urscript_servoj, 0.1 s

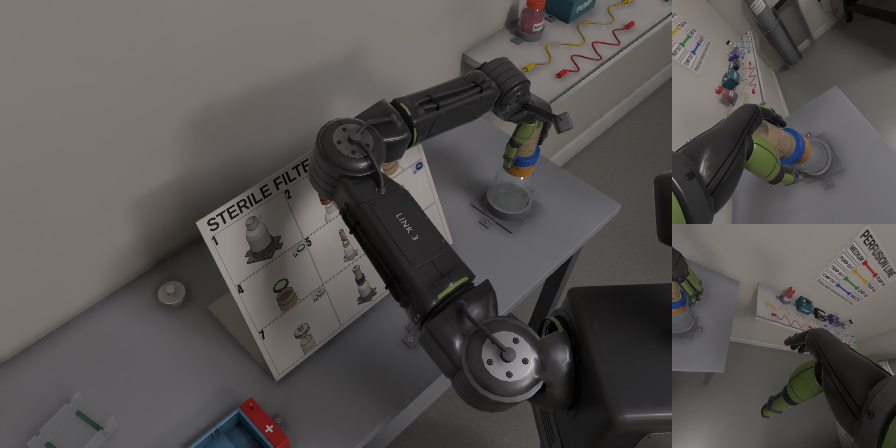R joints 104 51 -67 94 -96 91 -152, 519 -245 1112, 0 1 -100, 97 25 0, 96, tips 15 -12 123, 21 106 124, 4 106 125, -13 107 122, -28 104 102. L joints 108 34 -103 95 94 -50 17, 532 51 954, 0 0 -100, -69 72 0, 74, tips 15 -2 125, 21 -91 126, 4 -91 126, -13 -91 121, -28 -93 108. Torso joints 329. Base. Camera -332 417 1792, 64 -2 -76, -4 -100 0
servoj([1.8110, 0.8970, -1.1616, 1.6450, -1.6838, 1.5844, -2.6500]) # right
rq_move(0) # right
set_thumb([0.015, -0.012, 0.123]) # right
set_index([0.021, 0.106, 0.124]) # right
set_middle([0.004, 0.106, 0.125]) # right
set_ring([-0.013, 0.107, 0.122]) # right
set_little([-0.028, 0.104, 0.102]) # right
servoj([1.8809, 0.5909, -1.7955, 1.6653, 1.6399, -0.8720, 0.3028]) # left
rq_move(59) # left
set_thumb([0.015, -0.002, 0.125]) # left
set_index([0.021, -0.091, 0.126]) # left
set_middle([0.004, -0.091, 0.126]) # left
set_ring([-0.013, -0.091, 0.121]) # left
set_little([-0.028, -0.093, 0.108]) # left
set_torso([0.329])
set_base([0.000, 0.000, 0.0000])

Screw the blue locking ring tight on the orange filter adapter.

servoj([1.8061, 0.9006, -1.1625, 1.6506, -1.6856, 1.5797, -2.6484]) # right
servoj([1.9861, 0.5336, -1.9188, 1.7515, 1.4149, -0.9110, 0.8679]) # left
rq_move(58) # left
set_little([-0.027, -0.093, 0.108]) # left
set_torso([0.331])
set_base([0.000, 0.000, 0.0001])
